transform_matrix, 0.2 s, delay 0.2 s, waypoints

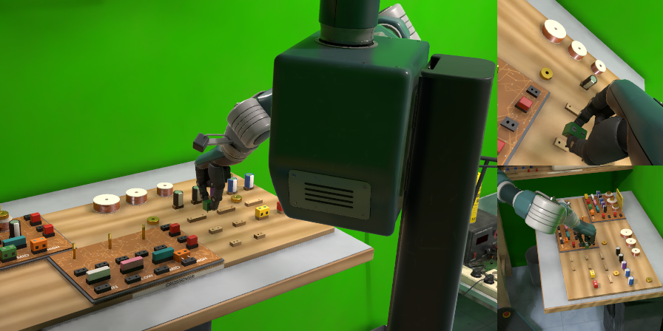R 381 -362 85, 0 0 -100, 85 -53 0, 3, tips 15 34 124, 16 59 126, 7 44 65, -10 40 58, -21 40 53. Base. Camera -150 931 705, 31 -88 -36, -94 -35 4
matrix: 0.534 0.845 -0.003 0.381 0.845 -0.534 0.000 -0.362 -0.002 -0.003 -1.000 0.085; gripper: 0.003; thumb: 0.015 0.034 0.124; index: 0.016 0.059 0.126; middle: 0.007 0.044 0.065; ring: -0.010 0.040 0.058; little: -0.021 0.040 0.053
base: 0.000 0.000 0.000

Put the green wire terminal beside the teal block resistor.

matrix: 0.533 0.846 0.001 0.406 0.846 -0.533 0.001 -0.256 0.001 0.000 -1.000 0.085; gripper: 0.000; thumb: 0.017 0.051 0.118; index: 0.018 0.043 0.119; middle: 0.007 0.045 0.063; ring: -0.010 0.041 0.057; little: -0.021 0.041 0.051
base: -0.001 0.000 -0.001
